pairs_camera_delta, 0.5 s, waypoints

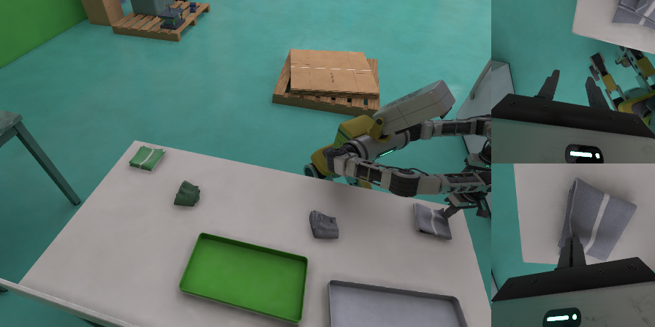R 811 206 1125, -14 69 72, -98 3 -21, 2. L 938 65 1170, 1 68 74, -96 -21 20, 50. Base. Camera 1822, 0 -68 -74

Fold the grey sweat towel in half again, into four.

R: position x=+12 y=+10 z=+13 rotation rx=-0.4 ry=+5.7 rz=+11.8 grip=-2 | L: position x=+0 y=+0 z=+0 | base forward=+0 left=+0 turn_left=+0.0
